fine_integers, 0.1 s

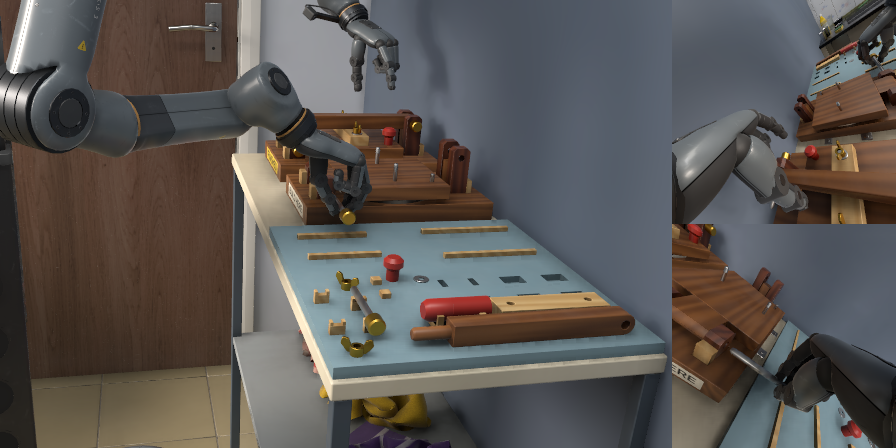R 409 -135 860, 13 -2 -99, 97 -18 13, 3, tips 16 37 123, 24 57 125, 6 57 124, -14 42 56. L 652 234 979, 8 -19 -98, -38 90 -21, 56, tips 17 3 124, 28 -95 125, 6 -44 75, -13 -41 66. Base. Camera -91 -1167 1246, 41 85 -34, 91 -41 6
40926,-13459,85962,23346,19396,1318,348,1607,3700,12319,2436,5672,12471,560,5724,12414,-1351,4230,5638,65229,23417,97877,-6171,30243,-3204,5574,1675,279,12358,2798,-9506,12497,560,-4384,7502,-1316,-4078,6635,0,0,0

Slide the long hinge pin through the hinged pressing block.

41065,-13110,85955,23336,19399,1308,0,2044,6427,11088,2336,4134,11810,560,4538,11807,-1340,4234,5629,65225,23436,97877,-6172,30243,-3204,5582,1727,217,12361,2848,-9576,12494,560,-4385,7513,-1318,-4077,6645,0,-1,4
